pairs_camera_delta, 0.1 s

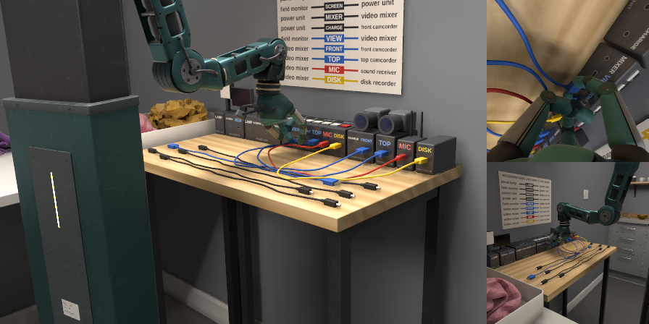R 125 -56 1412, 45 68 58, 59 -71 37, 28, tips 0 30 106, 16 9 153, -17 10 153. Base. Camera 355, -5 -97 -26

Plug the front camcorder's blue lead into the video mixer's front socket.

position x=+3 y=-2 z=+2 rotation rx=-0.2 ry=+0.2 rz=-0.8 grip=-15 thumb thumb_x=+0 thumb_y=+0 thumb_z=+0 index index_x=-9 index_y=-5 index_z=-4 middle middle_x=+9 middle_y=-5 middle_z=-4 | base forward=+0 left=+0 turn_left=+0.0
